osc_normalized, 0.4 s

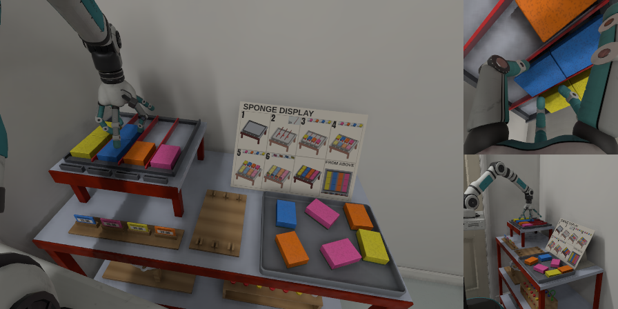R 593 322 207, 0 0 -100, -15 99 0, 70, tips 0 -44 147, 113 -36 129, 25 35 147, -25 35 147, -113 -37 129. Base. Camera 99 -156 596, 76 20 -62, 29 -96 5

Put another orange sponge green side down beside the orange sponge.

[-0.072, -0.280, 0.089, -0.003, -0.007, 0.050, -0.02, 0.000, -0.029, 0.000, 0.000, 0.000, 0.000, 0.022, 0.030, 0.000, -0.019, 0.022, 0.000, 0.000, 0.000, 0.000, 0.000, 0.000, 0.000]
